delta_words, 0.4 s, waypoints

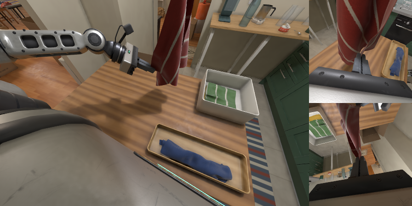R 74 -35 362, 5 79 61, -96 -14 26, 2. L -11 264 362, 84 53 7, 4 7 -100, 2. Base. Head 29 54. Camera 1339, 0 81 58, 100 0 0

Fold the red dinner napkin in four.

R right 3 tipnear 3 cw 10 tipleft 7 close 2 L left 44 up 20 away 23 tipaway 3 cw 1 tipleft 8 close 2 B500500500
